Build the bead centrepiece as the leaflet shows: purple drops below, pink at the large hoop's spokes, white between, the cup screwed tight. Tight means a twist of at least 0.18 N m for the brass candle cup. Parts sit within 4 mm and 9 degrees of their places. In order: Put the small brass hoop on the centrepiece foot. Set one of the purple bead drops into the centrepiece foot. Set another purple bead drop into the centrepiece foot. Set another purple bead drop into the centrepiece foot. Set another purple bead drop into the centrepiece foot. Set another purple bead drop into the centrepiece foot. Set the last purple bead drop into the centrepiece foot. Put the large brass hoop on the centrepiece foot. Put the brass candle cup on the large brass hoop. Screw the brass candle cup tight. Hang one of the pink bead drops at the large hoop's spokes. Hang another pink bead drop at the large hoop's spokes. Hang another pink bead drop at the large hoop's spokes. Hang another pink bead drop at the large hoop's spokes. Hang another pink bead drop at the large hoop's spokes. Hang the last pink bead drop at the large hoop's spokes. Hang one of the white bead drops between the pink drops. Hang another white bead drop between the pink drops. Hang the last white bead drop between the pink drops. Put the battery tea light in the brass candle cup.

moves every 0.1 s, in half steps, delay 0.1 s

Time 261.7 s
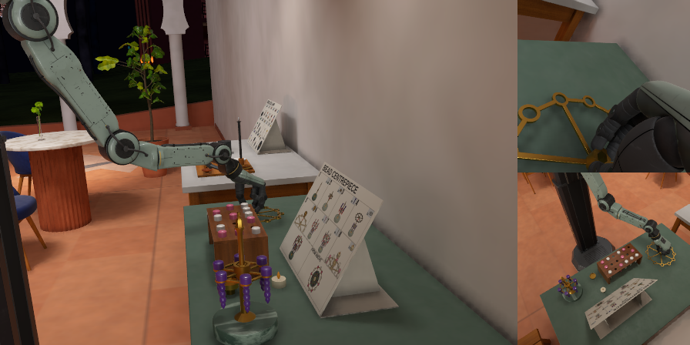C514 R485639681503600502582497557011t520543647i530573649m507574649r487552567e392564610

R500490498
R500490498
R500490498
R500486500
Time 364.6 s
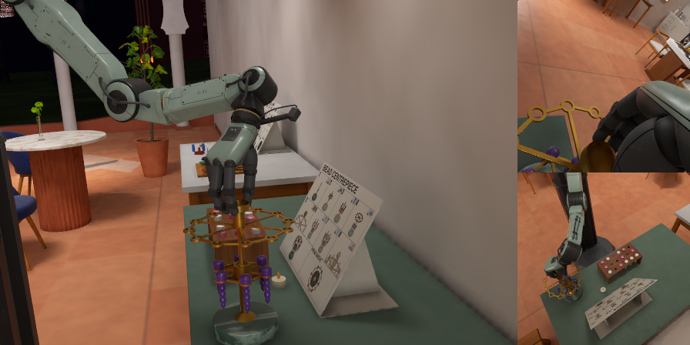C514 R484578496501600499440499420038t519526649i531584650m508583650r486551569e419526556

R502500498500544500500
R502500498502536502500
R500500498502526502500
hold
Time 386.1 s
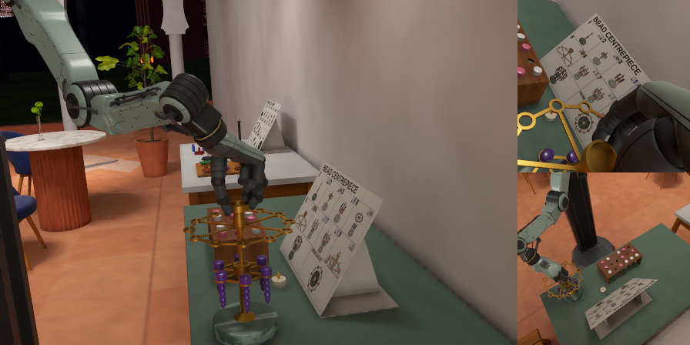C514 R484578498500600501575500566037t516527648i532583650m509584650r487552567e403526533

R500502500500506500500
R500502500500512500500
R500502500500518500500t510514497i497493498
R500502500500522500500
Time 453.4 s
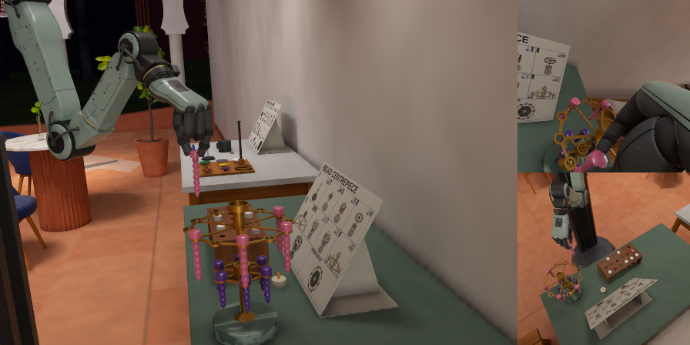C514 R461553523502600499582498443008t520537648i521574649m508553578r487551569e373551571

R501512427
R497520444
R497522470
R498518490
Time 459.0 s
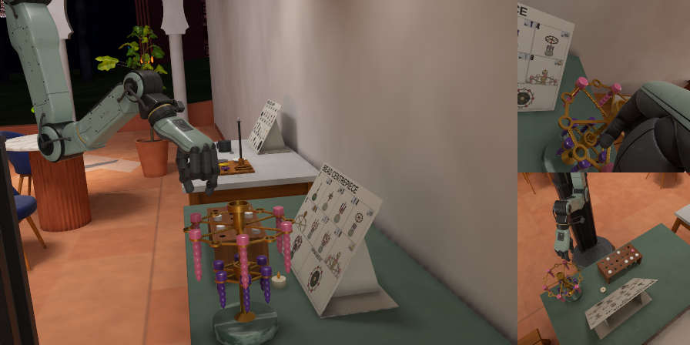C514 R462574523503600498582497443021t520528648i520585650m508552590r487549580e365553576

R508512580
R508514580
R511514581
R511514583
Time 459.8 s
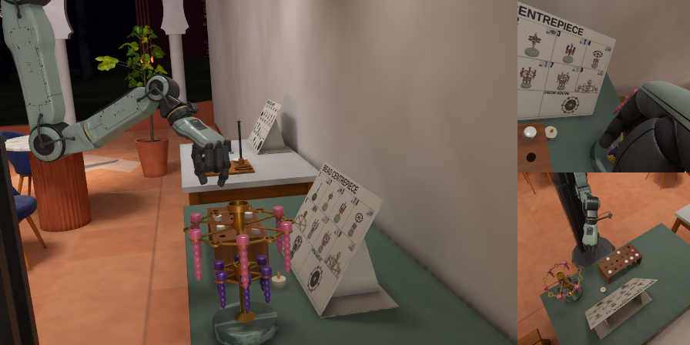C514 R466580559503600498582497443021t520528648i520585650m508552590r487549580e357554582

R505520580
R505522582
R507522582
R508522580
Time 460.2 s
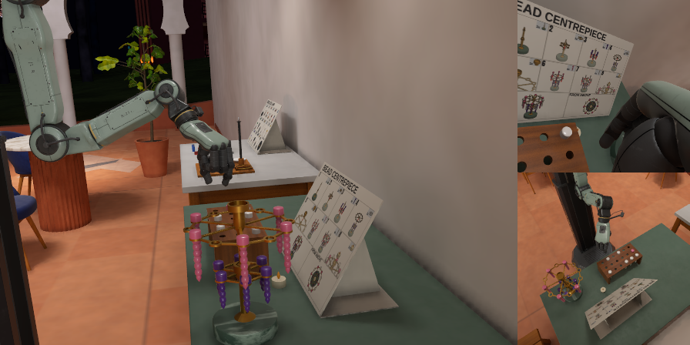C514 R467584577503600498582497443021t520528648i520585650m508552590r487549580e356554583

R508524580
R508526580
R508528578
R506534578
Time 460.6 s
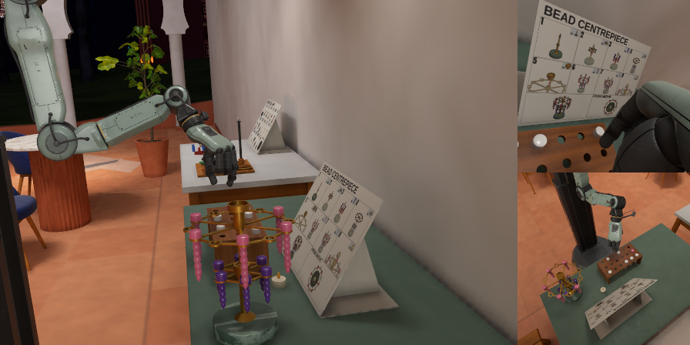C514 R469590595503600498582497443021t520528648i520585650m508552590r487549580e360554585

R504536578
R504540576
R505544572
R504552564
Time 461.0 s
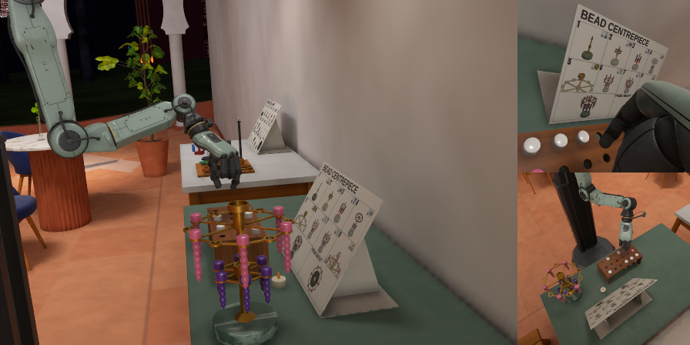C514 R470598613503600498582497443021t520528648i520585650m508552590r487549580e365553588

R504556548
R502558524
R501548508
R498534500
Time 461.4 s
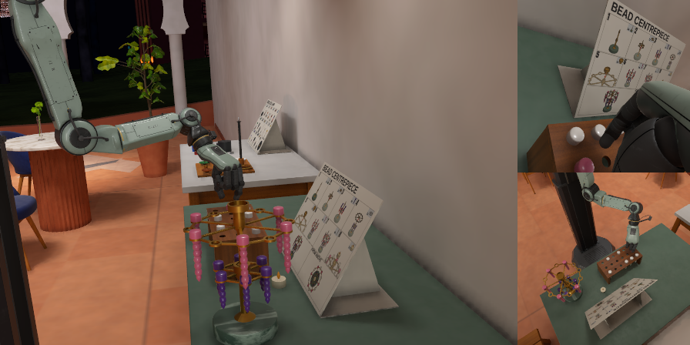C514 R471611623502600498582497443021t520528648i520585650m508552590r487549580e369552592

R498520498
hold
hold
hold
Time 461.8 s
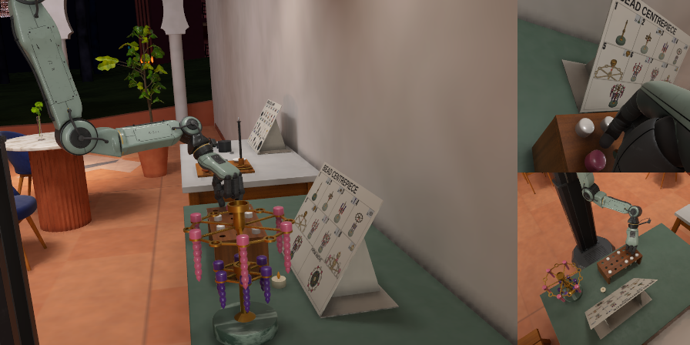C514 R471616623502600498582497443021t520528648i520585650m508552590r487549580e369552592

R502502500
R502506500t500504500i500497500m500500498r500500499
R502506500t500500501i500500501m499500500r500499500
R502504500t499500500i499500500
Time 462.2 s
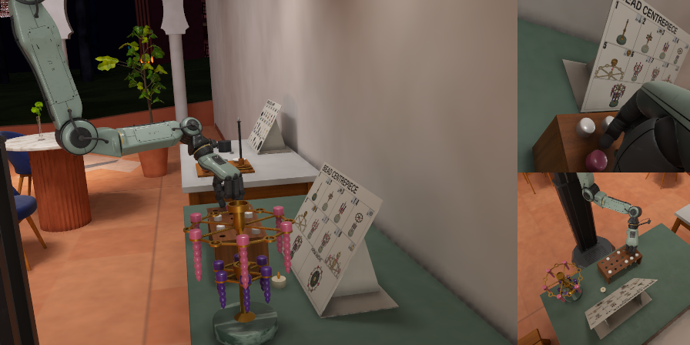C514 R471616623502600499582497443019t520529648i520583650m508552589r487549579e369552592

R500504500t500505499i500495499m500500499r500500499
Rt500501500i500498500m500500501r500501500
hold
Rt500503500i500497500r500500501
Rt500504500i500494500m500501500
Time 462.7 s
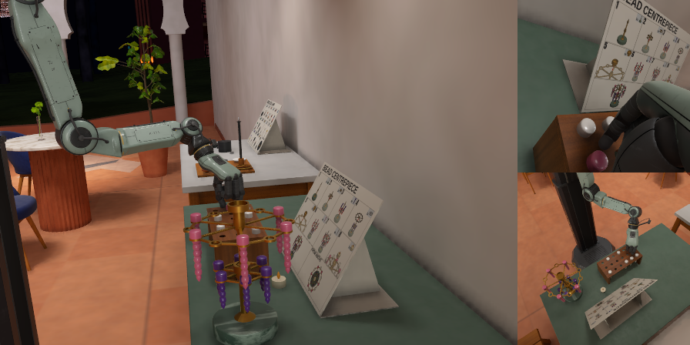C514 R471616623502600499582497443018t519530648i520582650m508552590r487549579e369552592

hold
Rt500504500i500495500
Rt501504500i501494500
Rt501505500i501494500
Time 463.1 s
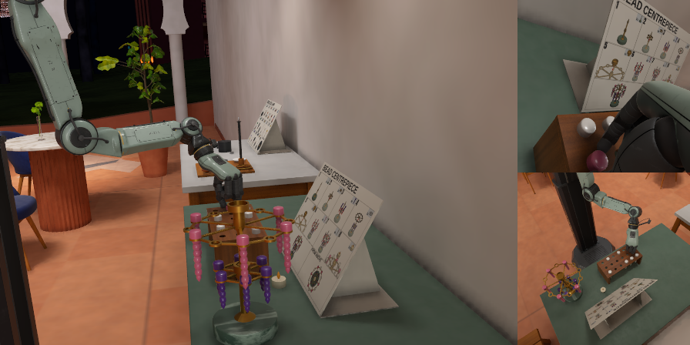C514 R471616624502600499582497443013t519532649i521576650m508553589r487548580e369552592

Rt500505500i500497500
Rt500505500i500500499
Rt500502499i500496499
Rt500506498i501492498m500500498r500500498
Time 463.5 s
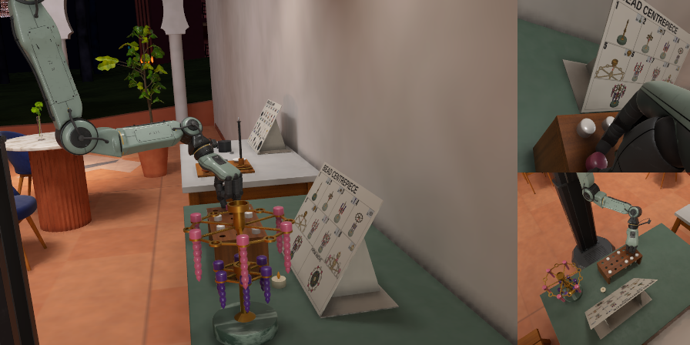C514 R471616624502600499582497443009t519534649i521574650m508553590r487548580e369552592

Rt501507498i502491498m500500496r500500496
Ri501492498
Rm500500496r500500496
Rm500500496r500500497
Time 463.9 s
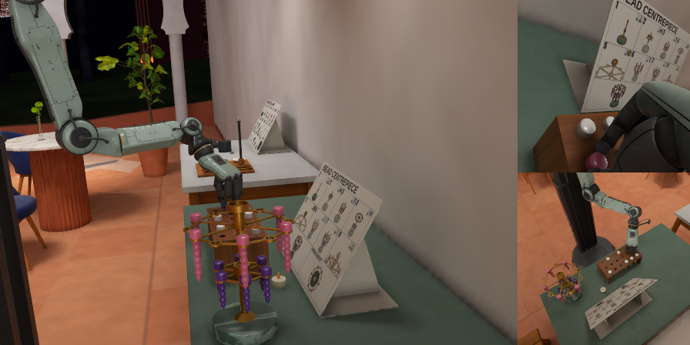C514 R471616623502600499582497443008t519535649i521572650m508553586r487548576e369552592

Rm500500496r500500497
Rm500500496r500501497
hold
Rm500500497r500501498
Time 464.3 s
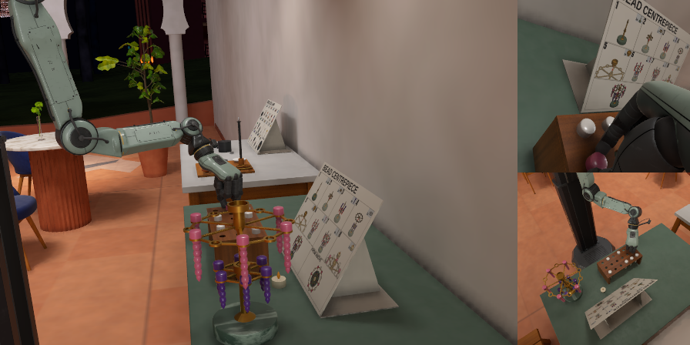C514 R471616623502600499582497443008t519535649i521572650m508553581r487549572e369552592

R500502500
R500496500r500501498
R498484500
R498462500
R500442500
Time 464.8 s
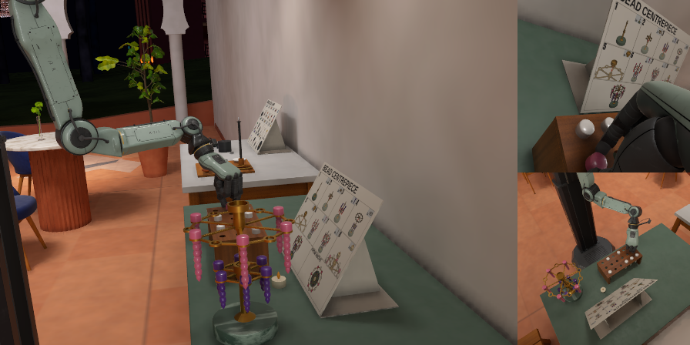C514 R471615623502600499582497443008t519535649i521572650m508553578r487550569e369552592

R500426500
R500416498
R500414498
R501418494
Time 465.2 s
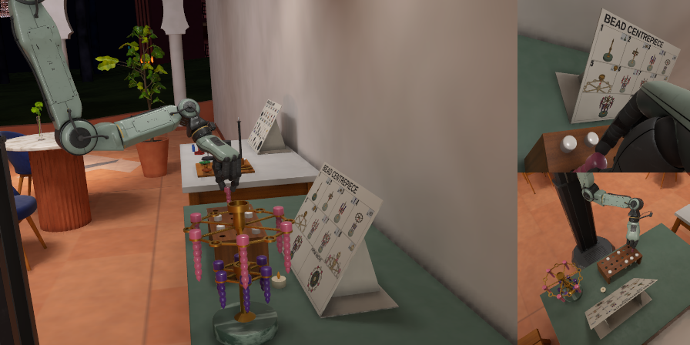C514 R471599623503600499582497443008t520534649i521572650m508553578r487551569e369552592

R503420483
R505424469
R505432453
R505440441
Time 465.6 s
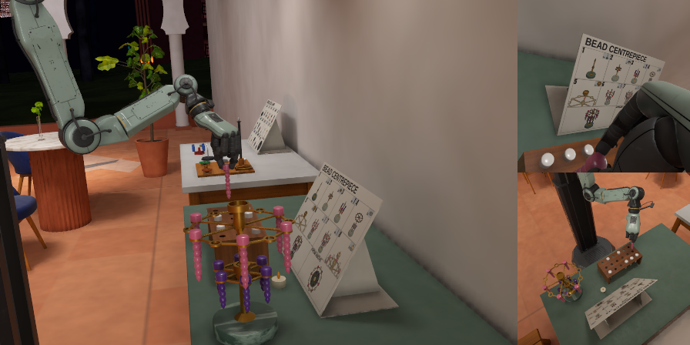C514 R471581619503600499582497443008t520534649i521572650m508553578r487551569e371552593

R507450430
R509456426
R506462424
R506466420
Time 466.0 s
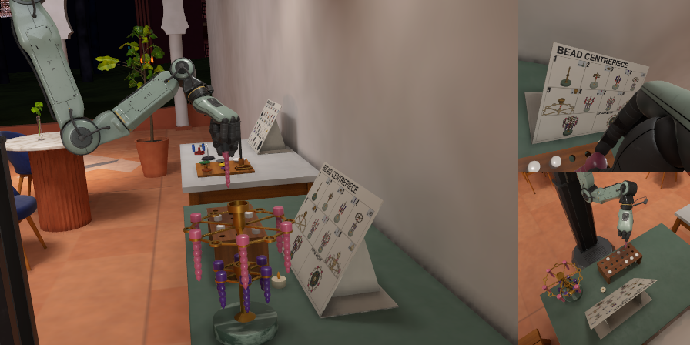C514 R473570605502600499582497443008t519535649i521572650m508553578r487551569e372552590

R507468418
R509470418
R512472419
R512474421
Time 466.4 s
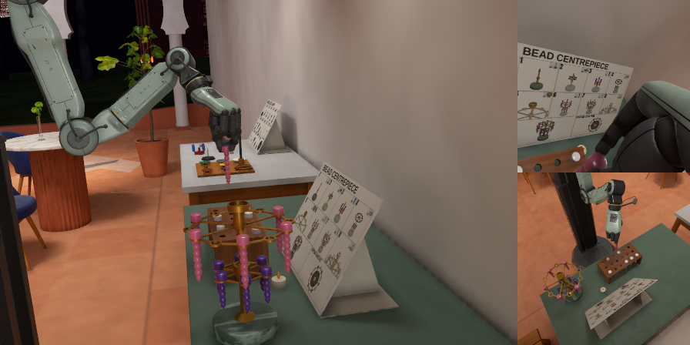C514 R474562586502600499582498443008t520535649i521572650m508553578r487551569e374552586

R512478419
R512482419
R510482420
R508484420
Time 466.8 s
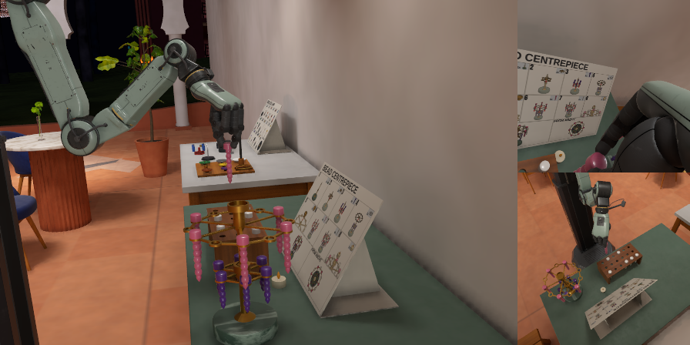C514 R477557568502600499582498443008t520535649i521571650m508553578r487551569e378551582

R509486418
R511486413
R509488414
R507490414
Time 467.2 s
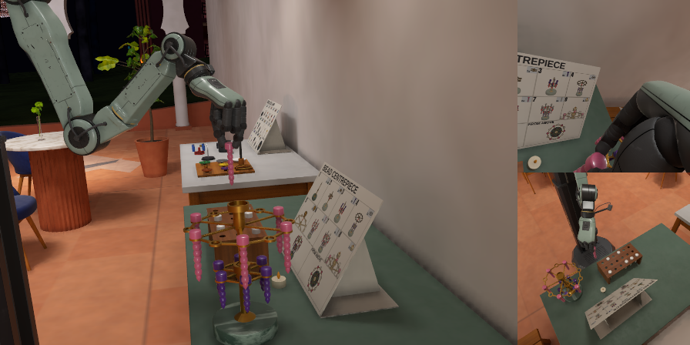C514 R479554550502600499582498443008t520535649i521571650m508553578r487551569e383549577

R507496418
R510502422
R508516432
R505524444
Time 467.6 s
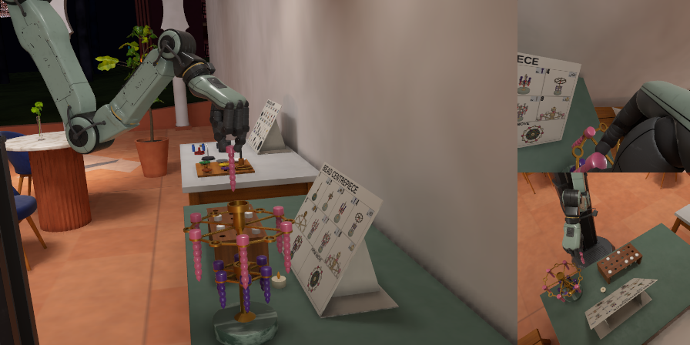C514 R481553531502600499582498443008t520535649i521571650m508553578r487551569e387547569

R503524467
R502520488
hold
hold
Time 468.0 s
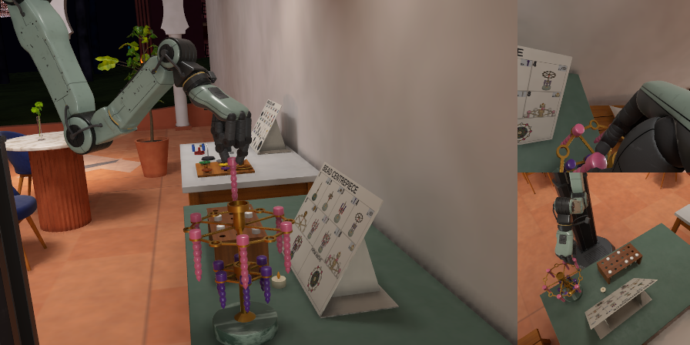C514 R482558523502600499582498443008t520535649i521571650m508553578r487551569e387547567

hold
R500500500
hold
R500504500
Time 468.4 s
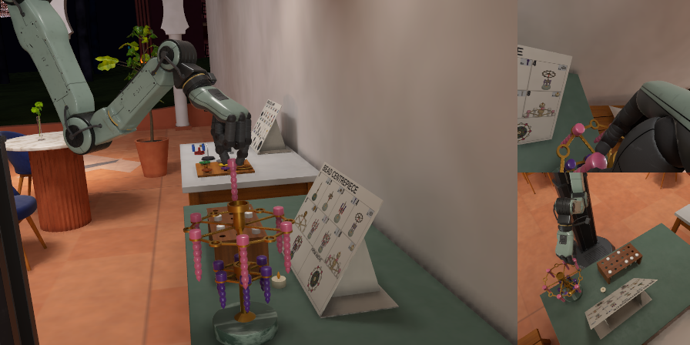C514 R482559523502600499582497443008t520535649i521571650m508553578r487551569e386547567

R502508500
R502516500
R500526502
R498534502
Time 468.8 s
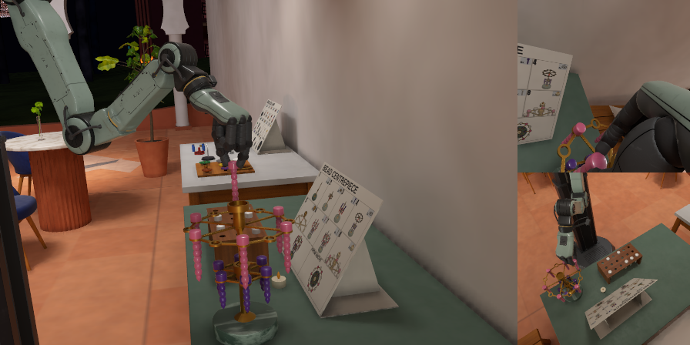C514 R483561523502600499582497443008t520535649i521571650m508553578r487551569e386548568

R500536500
R500538500
R500538500
R498540500
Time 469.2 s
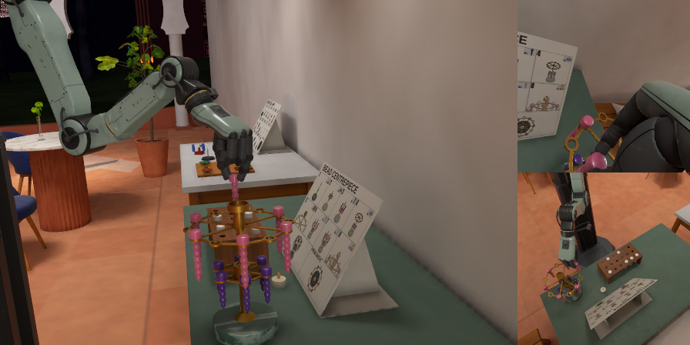C514 R483569523502600499582497443008t520535649i521571650m508553578r487551569e383549569

R498540500
R500538500
R500536500
R500532502
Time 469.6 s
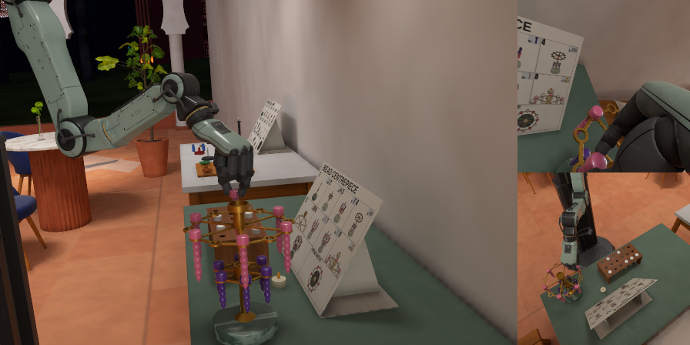C514 R483578523502600499582497443008t520535649i521571650m508553578r487551569e380550570

R500526502
R500520500
R498512500
hold
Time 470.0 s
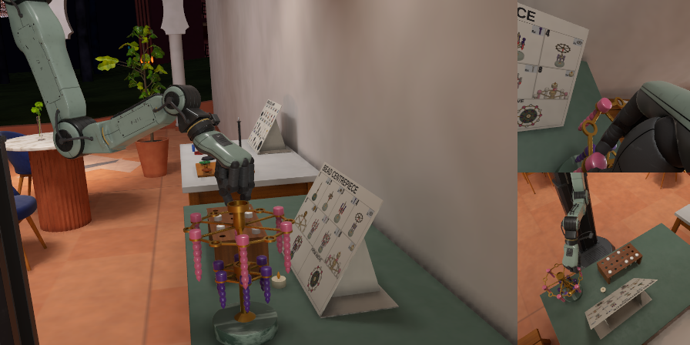C514 R483584523502600499582497443008t520535649i521571650m508553578r487551569e378550571

hold
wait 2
Rt500504499i500497499
Rt499500500i500499500
Rt500499500i500501500
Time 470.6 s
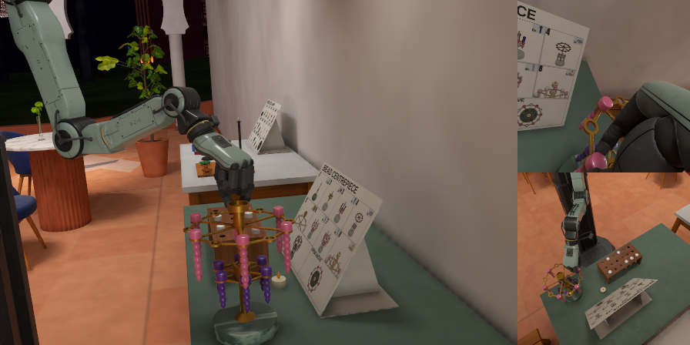C514 R482585523502600499582497443009t519534649i521572650m508553578r487551569e377551571

hold
Rt501499500i500501500
Ri500501500
Rt500495500i499505500m500500501r500500501
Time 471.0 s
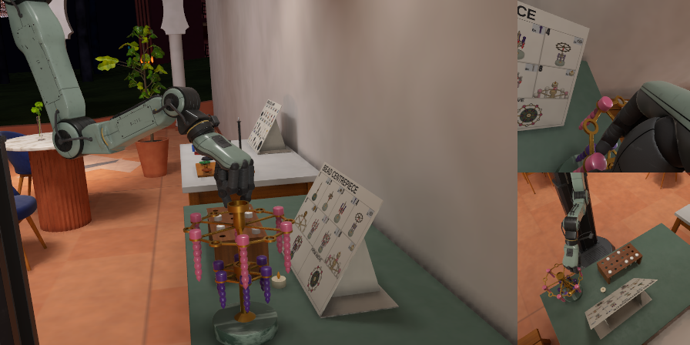C514 R482585523502600499582497443011t519533649i521573651m508553578r487551569e377551571

Rt500492500i499511500m500501504r500499505
Rt500492500i499511500m500501505r500499506
Rt500496500m500501505r500499507
Rt500500499i499503499r500499505
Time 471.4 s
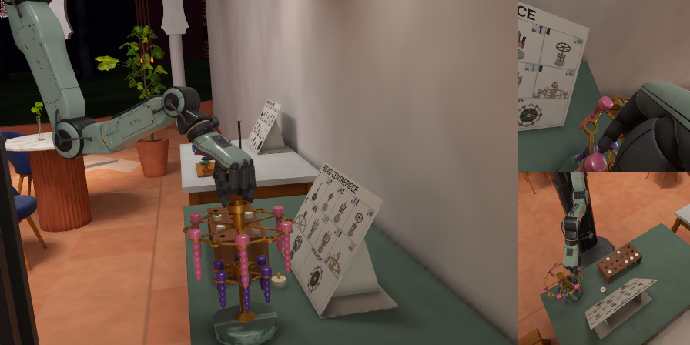C514 R482585523502600499582497443024t519525649i520583651m508554582r487550573e377551571

Rt500502500m500500503r500499504
hold
Rm500500502
Rm500500502
hold
Rm500499501
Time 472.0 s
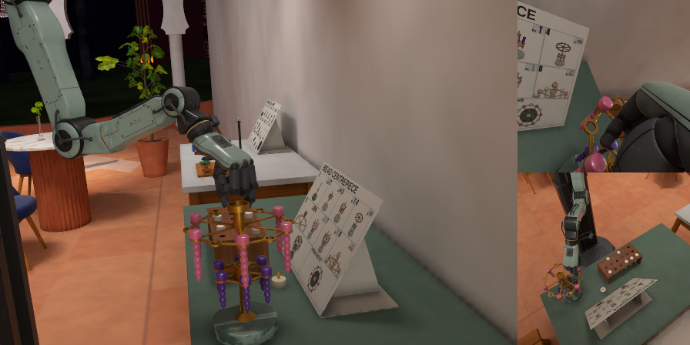C514 R482585523502600499582497443024t520526649i520586650m508554588r487548579e377551571

R500496500t500501500m500499502
R500486500t500505499i500496499m500499500r500500499
R501470504t500501500i500500501m500499501r500500501
R502452510t500501500i500499500r500500501
R504454528t500505499i500496499m500500498r500500498
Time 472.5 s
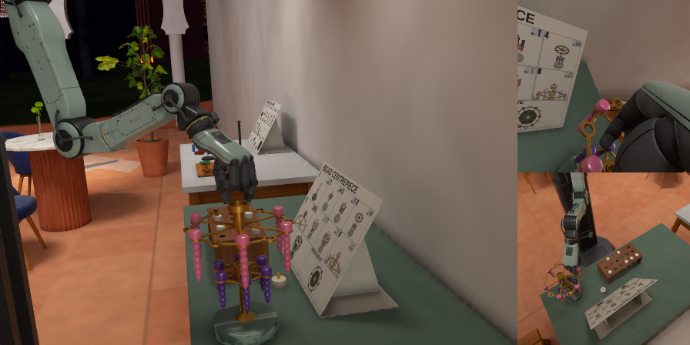C514 R482581523503600498582497443020t520529648i520585650m508552589r487548579e378550571

R511472555t500499500i500499500m500500501r499500500
R514494577r500500501
R517512584r500500501
R518530576
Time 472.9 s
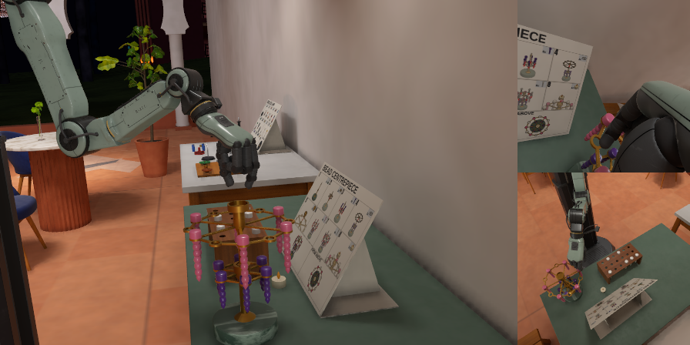C514 R484575534503600498582497443020t520529648i520584650m508552589r486548580e379550574

R517548566
R513562559
R510570553
R508572549
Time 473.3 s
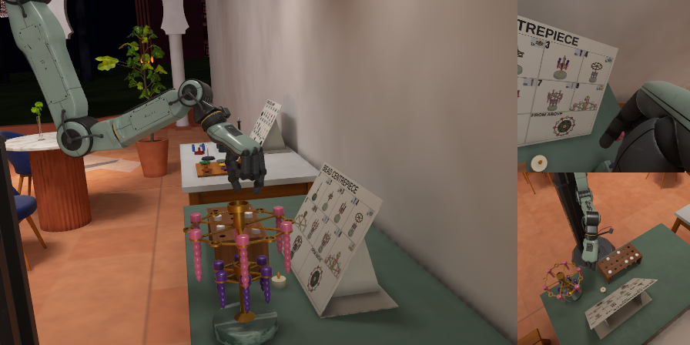C514 R488585550502600498582497443021t519528648i520585650m508552590r487548580e377551578

R506570550
R508568551
R513564555
R511560547
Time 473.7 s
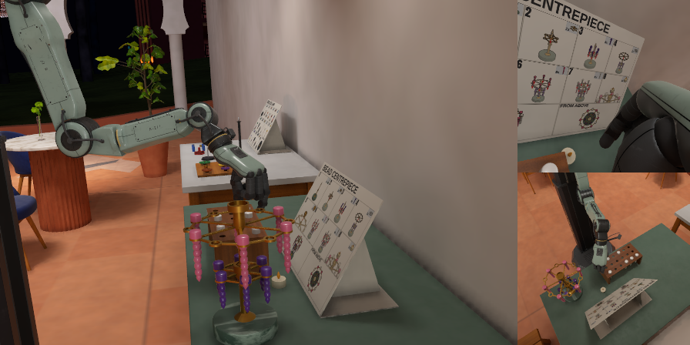C514 R490600561502600498582497443021t519528648i520585650m508552590r487548580e375552581

R506558527
R502548510
R499532504
R498518502
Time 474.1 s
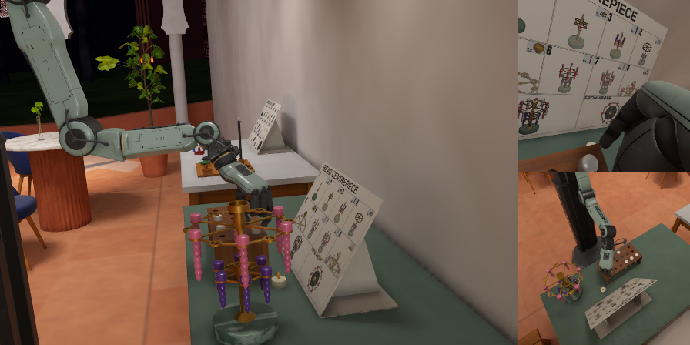C514 R492613568502600498582497443021t519528648i520585650m508552590r487548580e377551582

R500506500
hold
hold
hold
hold
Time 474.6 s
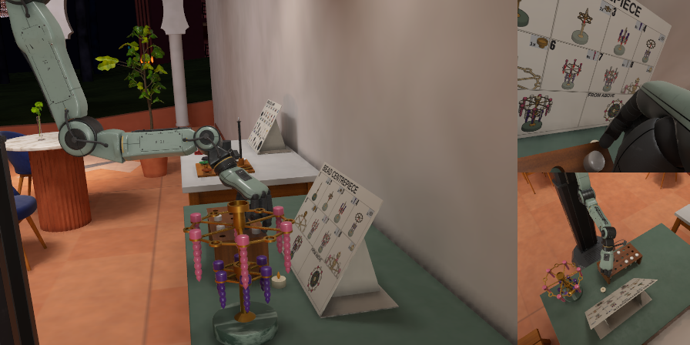C514 R492615568502600499582497443021t519528648i520585650m508552590r487548580e376551582

R500504500
R500506502t500502500i500498500
R500506502t500503500i500497500m500501499
R502504502t501506499i501493499m500500497r500500497
R500504502t500501500i500498500m499500500r500500501
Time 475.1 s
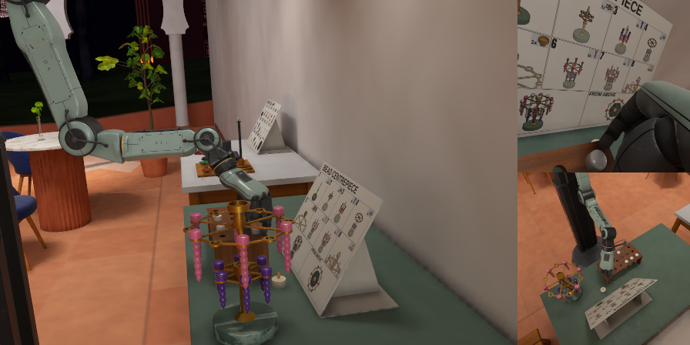C514 R492616568502600499582497443020t519528649i520583650m508552590r487548580e377551582

R500504500t500505499i500496499m500500499r500500499
Rt500505499i500496499m500500497r500500497
hold
Ri500497500m500500496r500500496
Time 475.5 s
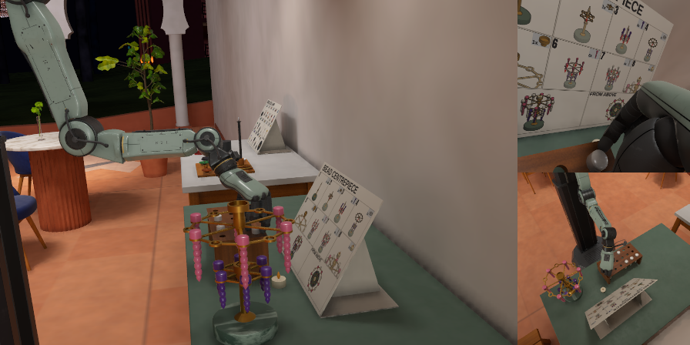C514 R492617569502600499582497443012t519533648i521577649m508552586r487548576e377551582

Rt500503500i500498500m500500496r500500497
Rm500500496r500500497
Rt500503500i500498500m500500496r500501497
Rt500504500i500497500
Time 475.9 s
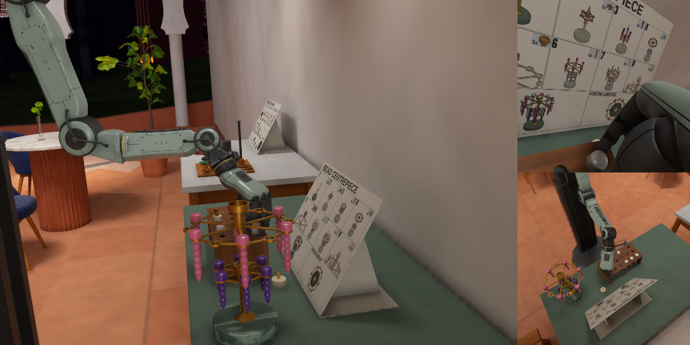C514 R492617569502600499582497443009t520535648i521575649m508552581r487548572e377551582

Rm500501498r500501498
Rt500505499i500496499m500501498r500501498
Ri501496499r500502498
Rr500501499
hold
